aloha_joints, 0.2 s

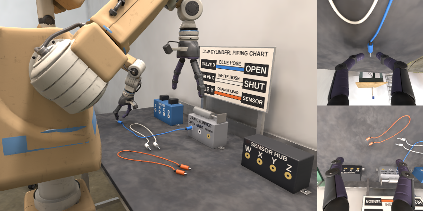R joints 135 -8 -114 66 -84 51 67, 404 -67 290, 0 0 -100, 0 100 0, 126, tips 0 -74 146, 0 74 147. L joints 107 38 -138 81 -77 5 149, 382 513 40, -16 41 -90, -94 -34 1, 28, tips 0 23 146, 0 -22 146. Torso joints 482. Base. Camera -28 -675 426, 46 85 -25, 88 -48 1
[1.867, 0.663, -2.411, 1.416, -1.344, 0.086, 2.599, 0.22, 0.000, 0.023, 0.146, 0.000, -0.022, 0.146, 2.354, -0.132, -1.983, 1.154, -1.464, 0.883, 1.171, 1.00, 0.000, -0.074, 0.146, 0.000, 0.074, 0.147, 0.482, 0.000, 0.000, 0.000]

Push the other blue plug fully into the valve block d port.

[1.862, 0.665, -2.409, 1.420, -1.336, 0.079, 2.601, 0.23, 0.000, 0.023, 0.146, 0.000, -0.022, 0.146, 2.354, -0.133, -1.983, 1.154, -1.464, 0.883, 1.171, 1.00, 0.000, -0.074, 0.146, 0.000, 0.074, 0.147, 0.482, 0.000, 0.000, 0.000]
